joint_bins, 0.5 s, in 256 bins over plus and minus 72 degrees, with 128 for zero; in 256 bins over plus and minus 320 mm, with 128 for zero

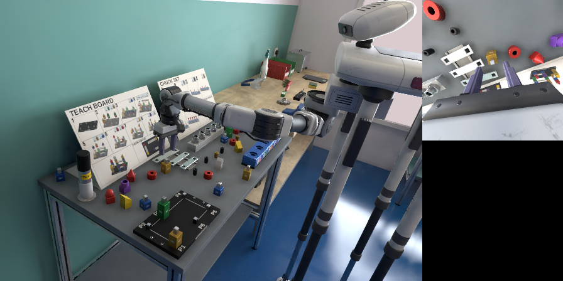R joints -70 101 93 85 79 87 6, 758 261 989, 2 0 -100, 35 94 1, 46. Torso joints 675. Base. Camera 304 1162 1579, 26 -85 -47, -93 -35 12

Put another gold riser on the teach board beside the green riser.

130 127 129 127 129 128 127 106 128 128 128 128
